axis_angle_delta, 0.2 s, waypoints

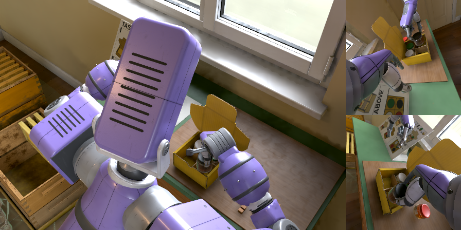R 425 84 119, 0 0 -100, 64 77 0, 28, tips 15 17 124, 15 75 126, 7 45 63, -10 42 56. L 440 310 149, 0 0 -100, -51 86 0, 36, tips 15 -12 125, 15 -82 126, 6 -43 74, -10 -40 66. Base. Camera -141 -379 1071, 47 51 -72, 74 -67 0

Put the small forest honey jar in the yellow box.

right position: 0.1 0.1 -2.1; gripper: 1.4; thumb: 0.1 2.0 -0.4; index: 0.2 -2.1 -0.5; middle: 0.0 0.0 0.0; ring: 0.0 0.0 0.1
left position: 0.0 0.0 0.0; rotation: 0.41 -0.44 0.80 0.9; gripper: 3.5; thumb: 0.0 0.0 0.0; index: 0.0 0.0 0.0; middle: 0.0 0.0 0.0; ring: -0.1 0.0 0.1
base: -0.1 0.0 0.0
